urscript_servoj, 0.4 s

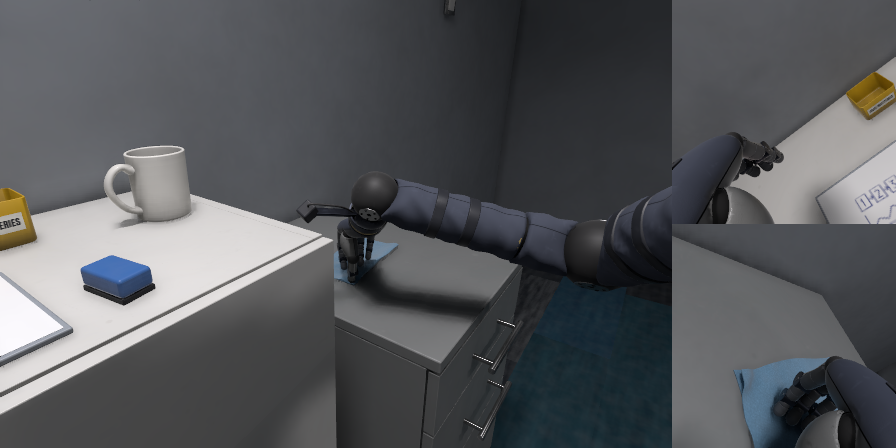R joints 32 47 -29 96 17 -85 64, 592 -416 19, 6 -6 -100, 74 -67 9, 29, tips 15 25 124, 21 69 126, 4 68 125, -13 69 121, -28 71 109. L joints 117 42 -73 81 81 -99 38, 580 246 447, 0 0 -100, -100 0 0, 96, tips 15 12 123, 21 -106 124, 4 -106 125, -13 -107 122, -28 -104 102. Torso joints 432. Camera 180 142 388, 58 -73 -37, -79 -62 -1
servoj([0.5628, 0.8179, -0.5082, 1.6800, 0.2959, -1.4845, 1.1181]) # right
rq_move(179) # right
set_thumb([0.015, 0.025, 0.124]) # right
set_index([0.021, 0.069, 0.126]) # right
set_middle([0.004, 0.068, 0.125]) # right
set_ring([-0.013, 0.069, 0.121]) # right
set_little([-0.028, 0.071, 0.109]) # right
servoj([2.0377, 0.7354, -1.2754, 1.4224, 1.4120, -1.7231, 0.6562]) # left
rq_move(0) # left
set_thumb([0.015, 0.012, 0.123]) # left
set_index([0.021, -0.106, 0.124]) # left
set_middle([0.004, -0.106, 0.125]) # left
set_ring([-0.013, -0.107, 0.122]) # left
set_little([-0.028, -0.104, 0.102]) # left
set_torso([0.432])

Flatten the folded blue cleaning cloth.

servoj([0.5526, 0.8084, -0.5129, 1.6593, 0.2851, -1.4612, 1.1225]) # right
rq_move(184) # right
set_thumb([0.015, 0.027, 0.124]) # right
set_index([0.021, 0.067, 0.126]) # right
set_middle([0.004, 0.067, 0.125]) # right
set_ring([-0.013, 0.068, 0.121]) # right
set_little([-0.028, 0.069, 0.109]) # right
servoj([2.0369, 0.7298, -1.2773, 1.4160, 1.4103, -1.7222, 0.6548]) # left
